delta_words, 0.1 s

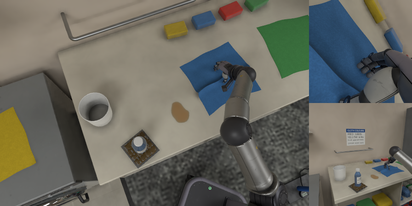R 324 965 471, 4 100 4, -44 -1 90, 59, tips 11 0 104, 17 72 105, 3 72 105, -11 71 102. Camera 1877, 1 95 32, 100 -1 0

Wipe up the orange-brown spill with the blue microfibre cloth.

R down 6 tipaway 0 close 29t503526498i500485498m501492499r500494500
